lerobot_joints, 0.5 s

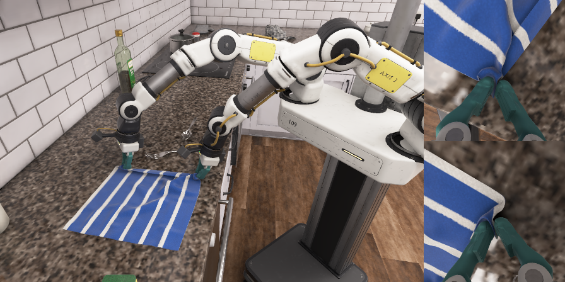R joints 29 69 19 56 -19 46 -6, 615 -364 20, 20 -2 -98, -9 -100 0, 2. L joints -41 54 3 83 -4 25 25, 449 -195 20, 21 -22 -95, -37 -92 13, 3. Torso joints 742. Camera 785 332 557, -48 -67 -56, -81 58 0
{"right_j1.pos": 28.9, "right_j2.pos": 68.6, "right_j3.pos": 19.2, "right_j4.pos": 56.0, "right_j5.pos": -19.5, "right_j6.pos": 46.4, "right_j7.pos": -6.1, "right_grip.pos": 3, "left_j1.pos": -41.1, "left_j2.pos": 54.1, "left_j3.pos": 3.5, "left_j4.pos": 82.9, "left_j5.pos": -4.0, "left_j6.pos": 25.4, "left_j7.pos": 24.9, "left_grip.pos": 4, "t1.pos": 742.2}

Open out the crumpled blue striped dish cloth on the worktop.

{"right_j1.pos": 28.8, "right_j2.pos": 68.6, "right_j3.pos": 19.2, "right_j4.pos": 55.9, "right_j5.pos": -19.5, "right_j6.pos": 46.5, "right_j7.pos": -6.0, "right_grip.pos": 31, "left_j1.pos": -41.1, "left_j2.pos": 54.0, "left_j3.pos": 3.5, "left_j4.pos": 82.9, "left_j5.pos": -4.0, "left_j6.pos": 25.5, "left_j7.pos": 24.9, "left_grip.pos": 30, "t1.pos": 742.2}
